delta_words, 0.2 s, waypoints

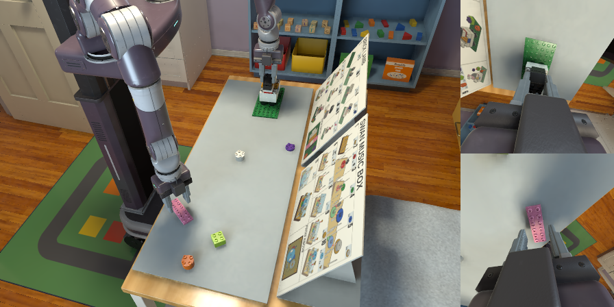R -201 816 640, 1 100 0, -81 0 -58, 46. L 90 728 1114, 0 100 0, -97 -1 23, 31. Base. Camera 873, -4 70 71, 100 6 0

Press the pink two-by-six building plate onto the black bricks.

R right 0 L down 1 away 1 tipaway 0 close 31 B500500500
